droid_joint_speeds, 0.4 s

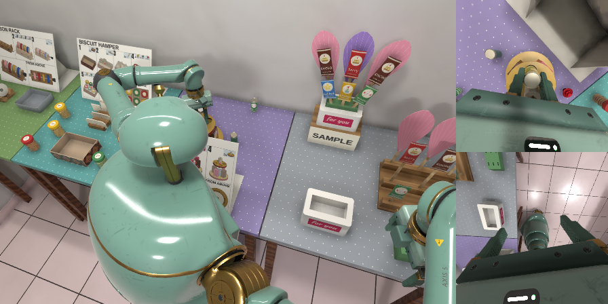R joints 143 69 -110 108 -118 134 -155, 412 -371 378, 0 0 -100, -58 -82 0, 110. L joints 109 94 -107 119 -110 100 -118, 338 410 172, -9 -24 -97, -94 35 0, 30. Torso joints 293. Base. Camera 16 -371 1049, 29 53 -79, 83 -55 -6

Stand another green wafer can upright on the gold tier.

[0.00, 0.00, 0.00, 0.00, 0.00, 0.00, 0.00, 0.00, -0.05, -0.02, -0.04, -0.01, 0.01, -0.11, 0.04, 0.82, 0.000, 0.000, 0.000, 0.000]
